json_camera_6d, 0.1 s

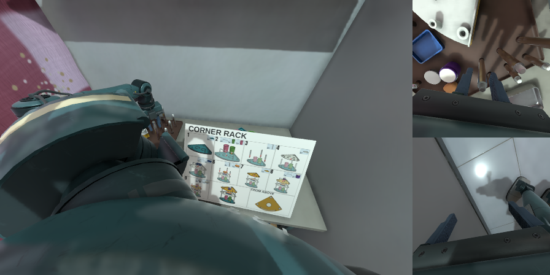R 236 922 413, 3 71 71, -94 -22 26, 110. L -265 -57 721, 0 69 72, 79 -44 42, 36. Base. Head 52 46. Camera 1381, 0 -70 -72
{"right": {"position": [0.236, 0.922, 0.413], "rotation": [-0.339, 0.672, -0.658, -0.940, -0.222, 0.258], "gripper": 0.110}, "left": {"position": [-0.265, -0.057, 0.721], "rotation": [-0.608, -0.574, 0.549, 0.794, -0.436, 0.424], "gripper": 0.036}, "base": [0.000, 0.000, 0.000], "head": [0.901, 0.801]}

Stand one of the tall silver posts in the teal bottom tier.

{"right": {"position": [0.236, 0.922, 0.413], "rotation": [-0.339, 0.672, -0.658, -0.940, -0.222, 0.258], "gripper": 0.110}, "left": {"position": [-0.264, -0.057, 0.723], "rotation": [-0.609, -0.574, 0.548, 0.794, -0.437, 0.424], "gripper": 0.002}, "base": [0.000, 0.000, 0.000], "head": [0.901, 0.801]}
